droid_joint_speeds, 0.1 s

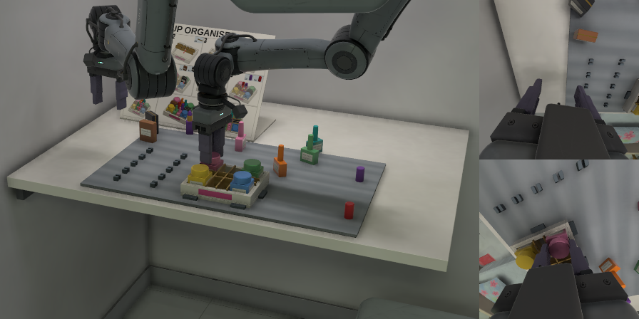R joints 22 -10 -60 67 -78 -75 87, 278 127 75, 0 0 -100, 76 -65 0, 40. L joints 11 3 15 89 0 -100 -53, 481 367 143, 0 0 -100, -61 -79 0, 66. Torso joints 584. Base. Camera -1319 312 767, 90 -14 -40, -14 -99 3

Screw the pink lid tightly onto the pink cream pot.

[0.00, 0.00, 0.00, 0.00, 0.00, 0.00, 0.00, 0.44, 0.00, 0.00, 0.00, 0.00, 0.00, 0.00, 0.00, 0.29, 0.000, 0.000, 0.000, 0.00]
